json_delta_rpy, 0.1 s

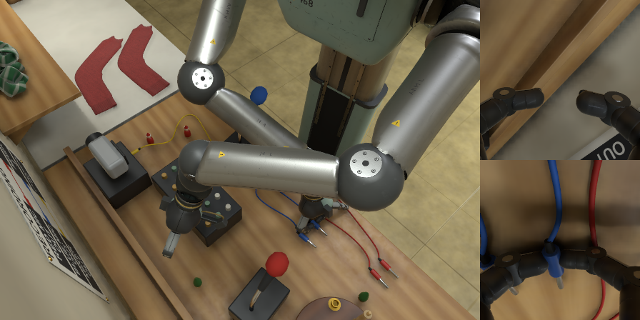R 282 166 1, 2 24 -97, -98 21 3, 7, tips 0 -18 128, 23 105 127, 0 6 130, -23 98 133. L 603 -53 160, 43 -7 -90, 83 42 36, 25, tips 0 23 129, 23 -102 130, 0 -20 130, -23 -101 131. Base. Camera 737 265 1004, -41 -34 -85, -63 78 -1

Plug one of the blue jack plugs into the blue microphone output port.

{"right": {"grip": 0.00, "ring": {"ring_x": 0.0, "ring_y": -2.0, "ring_z": 1.7}}}
